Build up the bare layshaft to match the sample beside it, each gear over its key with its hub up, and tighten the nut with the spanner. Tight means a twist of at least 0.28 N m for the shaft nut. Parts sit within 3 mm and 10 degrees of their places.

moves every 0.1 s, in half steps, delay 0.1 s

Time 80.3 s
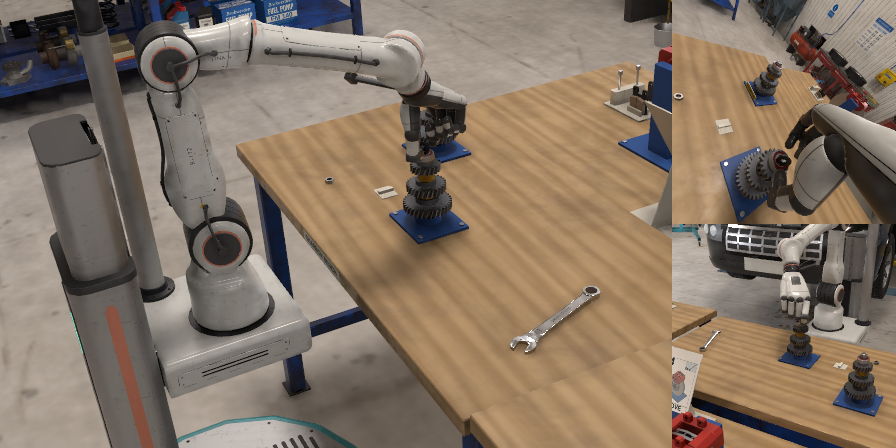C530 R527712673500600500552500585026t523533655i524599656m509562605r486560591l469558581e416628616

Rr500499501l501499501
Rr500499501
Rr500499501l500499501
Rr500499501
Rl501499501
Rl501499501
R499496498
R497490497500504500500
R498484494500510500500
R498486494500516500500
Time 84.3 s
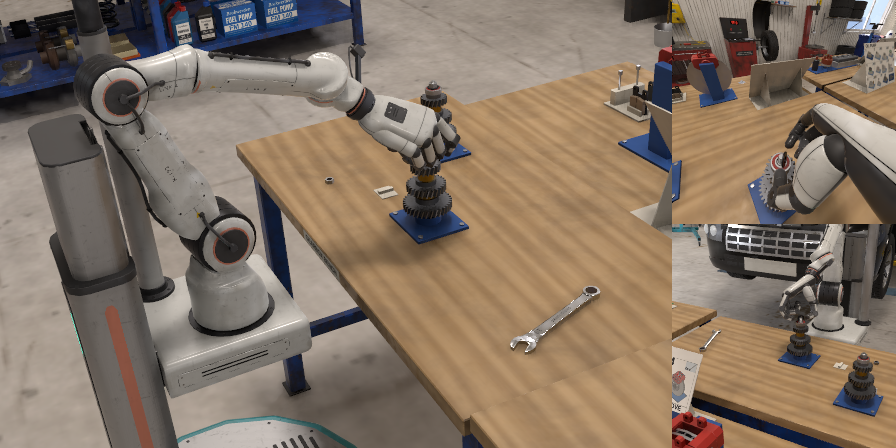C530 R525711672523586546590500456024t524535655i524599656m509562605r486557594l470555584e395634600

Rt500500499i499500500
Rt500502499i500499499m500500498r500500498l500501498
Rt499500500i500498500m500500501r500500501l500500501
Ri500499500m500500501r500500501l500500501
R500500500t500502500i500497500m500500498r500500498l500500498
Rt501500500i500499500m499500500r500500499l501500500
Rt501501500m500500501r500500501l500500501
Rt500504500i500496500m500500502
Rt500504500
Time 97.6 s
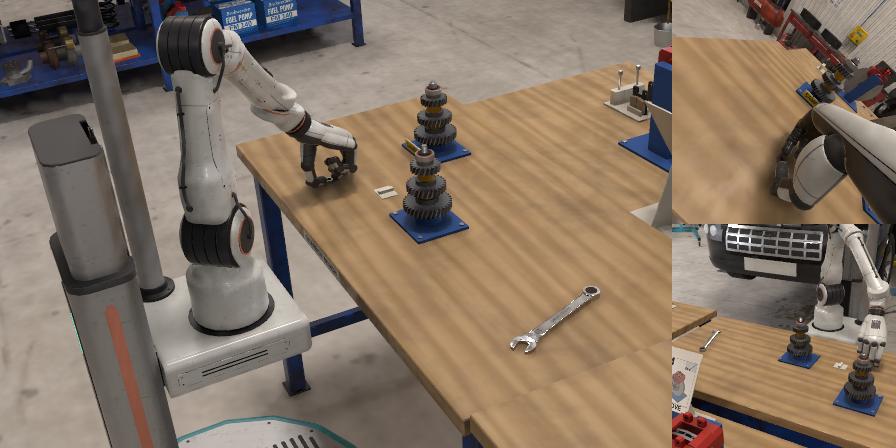C530 R473753729500600499583500556005t524546655i525583657m509561605r486557593l470556585e425628626

Rt500504499i500496499r500500496l501500496
Rm500500495r500500496l501501496
Rt500504499m500500496r500500496l501501496
Rm500500496r500501496
Rm500500496r500501496l500501497
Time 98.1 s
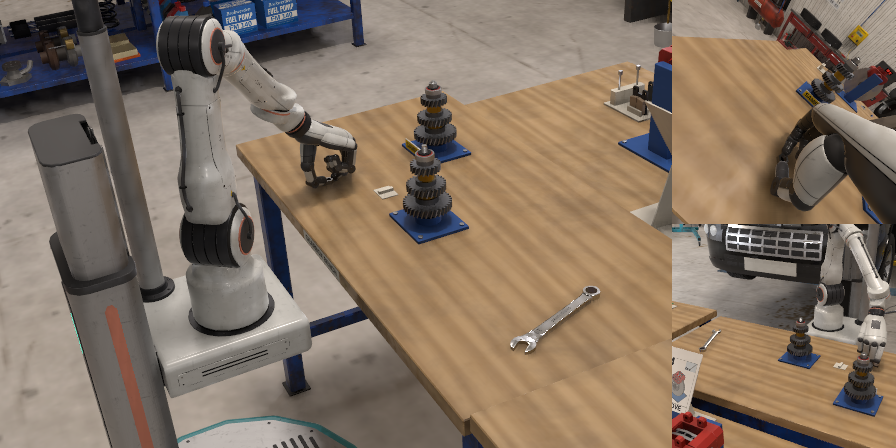C530 R473753729500600499583500556004t524547654i526582657m509562598r486557587l470557579e425628626

Rm500500496l500501497
Rm500501497r499501497
R502496499
R502490499m500501499r499502499l500501499
R500486497
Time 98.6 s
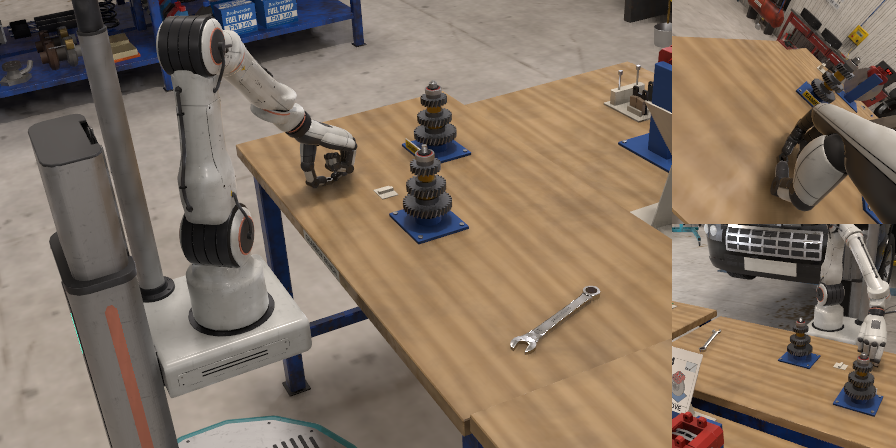C530 R473753729500600499583500556004t524547654i526582657m509562592r486558582l470558575e425628626

R499482498
R499478498i501496499r500501499
R500474497
R500480497
R502490499
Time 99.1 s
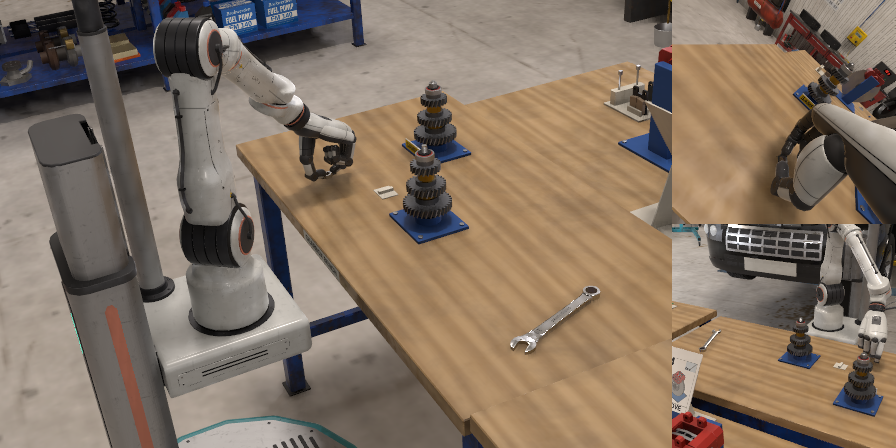C530 R473748729500600500583500556004t524547654i526582657m509563592r486560582l469559574e424628623

hold
hold
hold
R506484492500494500500
R514468485500488500500
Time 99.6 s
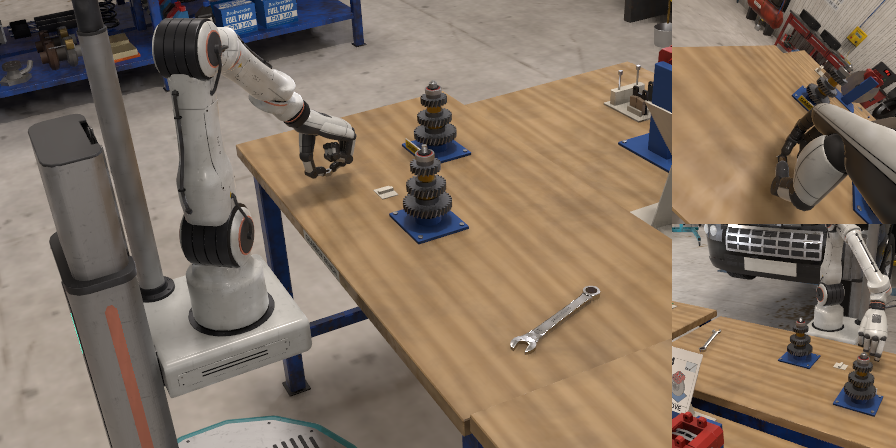C530 R473747729500600499582501557004t524547654i526582657m509563592r486560581l469559574e424628622

R523464475501482502500
R528468468501476502500
R531470465500472500500
R529470469500474500500
R527472471500476500500
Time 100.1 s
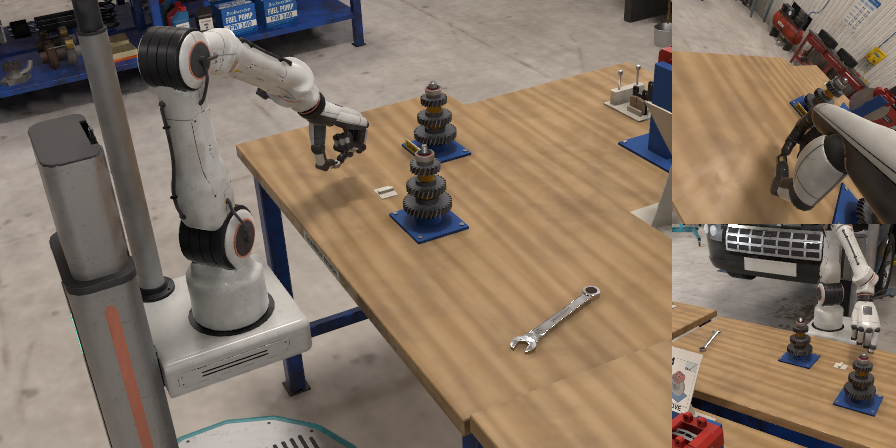C530 R480738722500600500569500572004t524547654i526582657m509563592r486560581l469559574e420628612

R526474472500478500500
R526476472500478500500
R526476472500478500500
R527474471500476500500
R529474469500476500500
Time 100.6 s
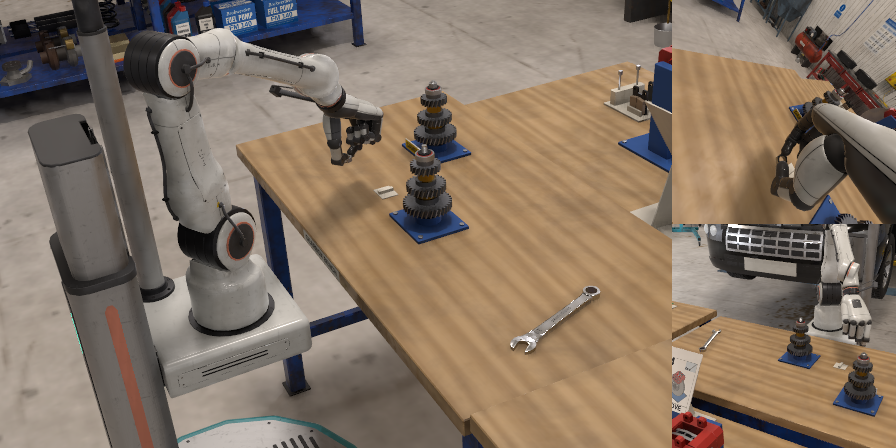C530 R487731714500600500552500585004t524547654i526582657m509563592r486560581l469559574e415628608

R529474469500474500500
R527474471498474501500
R532470467498472501500
R538466459500466500500
R544460453500460500500
